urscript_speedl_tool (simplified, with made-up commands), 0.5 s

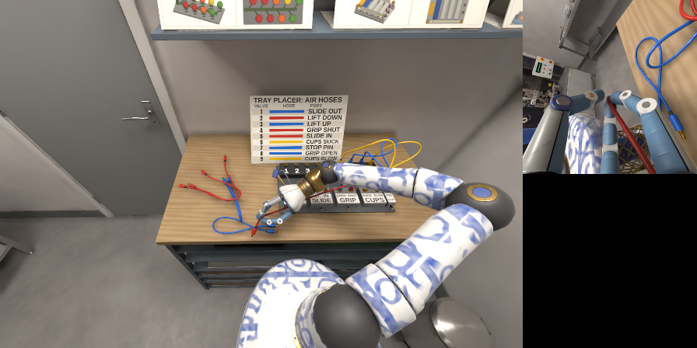R 5 605 327, -81 45 -37, 41 89 19, 7, tips 0 -17 146, 8 5 147, -7 5 147. Base. Head 0 50. Camera 735, 0 77 64, 100 0 0

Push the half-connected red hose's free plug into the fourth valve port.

speedl(in_tool([0.000, 0.000, 0.000, 0.00, 0.00, 0.00]), a=5)
rq_move(248)
set_thumb([0.000, 0.000, 0.000])
set_index([-0.003, -0.002, -0.001])
set_middle([0.003, -0.003, -0.002])
set_base([0.000, 0.000, 0.000])
set_head([0.00, 0.00])
